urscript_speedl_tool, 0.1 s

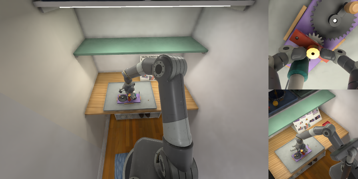R -50 727 548, 0 100 0, -60 0 80, 24, tips 0 -25 158, 30 124 158, 0 23 160, -30 124 158. Base. Camera 787, 0 75 66, 100 0 0

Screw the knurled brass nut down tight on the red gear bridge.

speedl(in_tool([0.003, -0.008, 0.001, -0.01, 0.00, 0.28]), a=5)
rq_move(241)
set_thumb([0.000, 0.022, -0.009])
set_index([0.000, -0.039, 0.040])
set_middle([0.000, -0.031, -0.018])
set_ring([0.000, -0.033, 0.035])
set_base([0.000, 0.000, 0.00])
